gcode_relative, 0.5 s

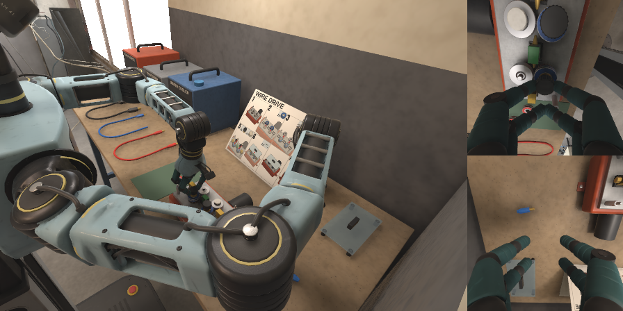R 498 -364 1001, 0 1 -100, -3 100 1, 40, tips 19 -28 131, 19 28 131, -19 28 131, -19 -28 131. L 363 -80 942, -1 14 -99, -100 -10 0, 18, tips 18 17 130, 19 -17 131, -19 -5 126, -19 5 126. Base. Camera 92 -562 1456, 55 60 -58, 76 -65 6

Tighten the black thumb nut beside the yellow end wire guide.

T2 G91 G1 X6.8 Y-1.2 Z-0.2 A0.0 B0.1 C-22.6 S3.1
T2 M100 (index) -0.5 0.6 -1.1
